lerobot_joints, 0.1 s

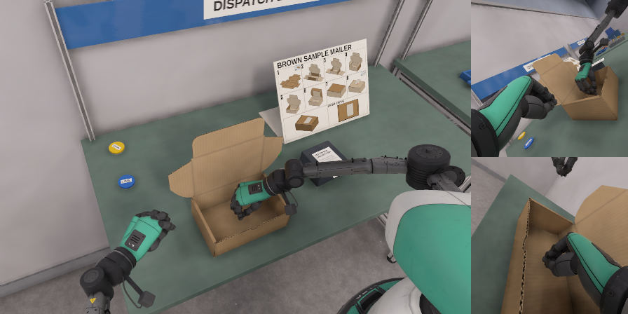R joints 72 40 -92 93 80 -32 -9, 504 -26 911, 7 11 -99, 49 86 13, 0, tips 14 46 122, 22 51 126, 5 49 125, -13 51 122, -28 53 109. L joints 50 70 -67 92 -6 43 74, 510 207 1032, 33 -65 -69, -31 61 -72, 0, tips 14 -48 122, 24 -50 125, 4 -49 125, -13 -51 122, -28 -53 110. Torso joints 339. Base. Camera 53 371 1834, 53 -41 -74, -55 -83 7
{"right_j1.pos": 72.2, "right_j2.pos": 40.3, "right_j3.pos": -92.0, "right_j4.pos": 93.1, "right_j5.pos": 80.0, "right_j6.pos": -32.0, "right_j7.pos": -9.4, "right_grip.pos": 0, "right_thumb_x.pos": 14.4, "right_thumb_y.pos": 46.0, "right_thumb_z.pos": 122.3, "right_index_x.pos": 22.0, "right_index_y.pos": 50.6, "right_index_z.pos": 125.6, "right_middle_x.pos": 4.9, "right_middle_y.pos": 49.3, "right_middle_z.pos": 124.5, "right_ring_x.pos": -12.7, "right_ring_y.pos": 50.7, "right_ring_z.pos": 121.6, "right_little_x.pos": -28.0, "right_little_y.pos": 53.4, "right_little_z.pos": 109.3, "left_j1.pos": 50.5, "left_j2.pos": 70.1, "left_j3.pos": -66.6, "left_j4.pos": 91.5, "left_j5.pos": -6.4, "left_j6.pos": 42.6, "left_j7.pos": 73.6, "left_grip.pos": 0, "left_thumb_x.pos": 14.4, "left_thumb_y.pos": -47.6, "left_thumb_z.pos": 121.9, "left_index_x.pos": 23.5, "left_index_y.pos": -49.9, "left_index_z.pos": 125.3, "left_middle_x.pos": 4.2, "left_middle_y.pos": -49.5, "left_middle_z.pos": 124.7, "left_ring_x.pos": -12.5, "left_ring_y.pos": -50.7, "left_ring_z.pos": 121.5, "left_little_x.pos": -28.1, "left_little_y.pos": -52.8, "left_little_z.pos": 109.6, "t1.pos": 339.4, "forward.pos": 0.0, "left.pos": 0.0, "turn_left.pos": 0.0}

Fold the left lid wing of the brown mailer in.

{"right_j1.pos": 72.1, "right_j2.pos": 40.6, "right_j3.pos": -92.1, "right_j4.pos": 93.7, "right_j5.pos": 79.4, "right_j6.pos": -31.9, "right_j7.pos": -8.8, "right_grip.pos": 0, "right_thumb_x.pos": 18.4, "right_thumb_y.pos": 70.0, "right_thumb_z.pos": 109.4, "right_index_x.pos": 19.2, "right_index_y.pos": 33.5, "right_index_z.pos": 117.7, "right_middle_x.pos": 5.2, "right_middle_y.pos": 42.6, "right_middle_z.pos": 121.0, "right_ring_x.pos": -12.7, "right_ring_y.pos": 50.6, "right_ring_z.pos": 121.6, "right_little_x.pos": -27.8, "right_little_y.pos": 53.9, "right_little_z.pos": 109.3, "left_j1.pos": 50.6, "left_j2.pos": 69.8, "left_j3.pos": -66.7, "left_j4.pos": 91.1, "left_j5.pos": -6.6, "left_j6.pos": 42.7, "left_j7.pos": 73.8, "left_grip.pos": 0, "left_thumb_x.pos": 18.4, "left_thumb_y.pos": -70.4, "left_thumb_z.pos": 109.8, "left_index_x.pos": 19.4, "left_index_y.pos": -34.3, "left_index_z.pos": 117.4, "left_middle_x.pos": 4.8, "left_middle_y.pos": -41.9, "left_middle_z.pos": 120.7, "left_ring_x.pos": -12.5, "left_ring_y.pos": -50.6, "left_ring_z.pos": 121.5, "left_little_x.pos": -28.0, "left_little_y.pos": -52.7, "left_little_z.pos": 109.6, "t1.pos": 339.4, "forward.pos": 3.1, "left.pos": 0.0, "turn_left.pos": 0.0}
